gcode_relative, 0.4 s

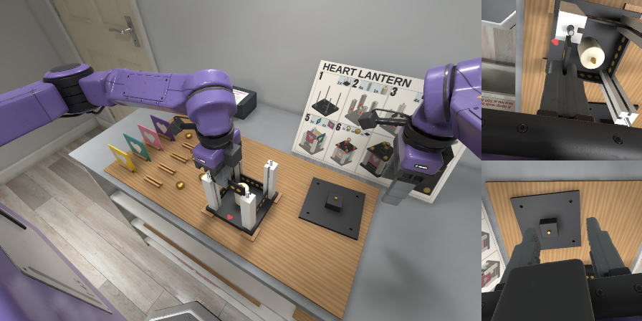R 566 -346 192, 0 0 -100, -98 -19 0, 55. L 416 -34 170, 0 0 -100, 100 1 0, 3. Base. Camera 173 -265 580, 55 41 -73, 55 -83 -5

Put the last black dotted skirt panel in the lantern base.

T2 G91 G1 X-0.3 Y0.6 Z-64.7 A0.0 B0.0 C0.0 S0.0
